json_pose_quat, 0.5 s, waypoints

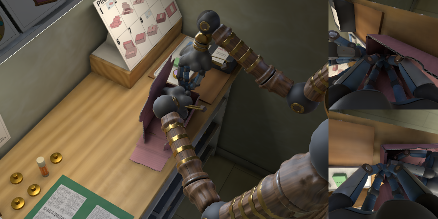R 616 -219 882, 8 22 -97, 56 80 22, 4, tips 0 -11 181, 7 0 177, 4 13 181, -6 2 182. L 622 -177 830, 18 -72 -67, -85 23 -47, 0, tips 0 10 180, 9 1 180, 0 -9 180, -9 0 180. Base. Camera 171 737 1983, 32 -56 -77, -85 -53 4
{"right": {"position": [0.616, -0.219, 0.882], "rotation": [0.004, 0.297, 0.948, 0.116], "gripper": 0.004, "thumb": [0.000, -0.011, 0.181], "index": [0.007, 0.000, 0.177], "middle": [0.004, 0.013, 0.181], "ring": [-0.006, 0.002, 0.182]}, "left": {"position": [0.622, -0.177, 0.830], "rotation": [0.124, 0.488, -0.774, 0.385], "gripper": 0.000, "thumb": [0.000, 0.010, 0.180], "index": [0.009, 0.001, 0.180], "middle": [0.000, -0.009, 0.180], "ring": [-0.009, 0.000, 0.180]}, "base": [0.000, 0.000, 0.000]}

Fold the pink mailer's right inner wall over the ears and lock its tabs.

{"right": {"position": [0.614, -0.219, 0.890], "rotation": [0.001, 0.297, 0.948, 0.115], "gripper": 0.000, "thumb": [0.000, 0.015, 0.164], "index": [-0.022, 0.000, 0.156], "middle": [0.000, -0.025, 0.155], "ring": [0.032, 0.000, 0.157]}, "left": {"position": [0.622, -0.177, 0.829], "rotation": [0.119, 0.484, -0.776, 0.386], "thumb": [0.000, -0.014, 0.163], "index": [-0.027, 0.000, 0.153], "middle": [0.000, 0.028, 0.153], "ring": [0.028, 0.000, 0.153]}, "base": [0.000, 0.000, 0.001]}
